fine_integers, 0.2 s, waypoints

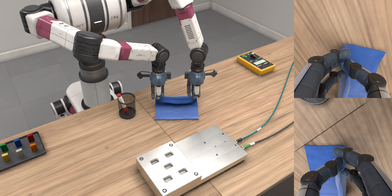R 428 172 69, -2 1 -100, -88 47 2, 3, tips 0 -8 144, 23 -8 143, 0 12 147, -23 1 145. L 510 326 67, -2 1 -100, 88 -47 -2, 2, tips 0 9 144, 23 4 143, 0 -11 147, -23 2 145. Camera 1339 -414 920, -68 39 -62, 51 86 -1
42816,17216,6939,16139,-26831,-276,256,0,-822,14377,2303,-847,14273,0,1204,14692,-2303,62,14477,51008,32608,6696,-26747,-16153,161,250,0,924,14364,2303,377,14281,0,-1096,14732,-2303,167,14524

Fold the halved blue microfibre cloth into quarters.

42644,17317,6438,16136,-26843,-271,0,0,431,13758,2303,-791,14277,0,181,14353,-2303,-331,14290,50973,32745,6296,-26750,-16154,133,0,0,-348,13780,2303,360,14248,0,19,14300,-2303,656,14287
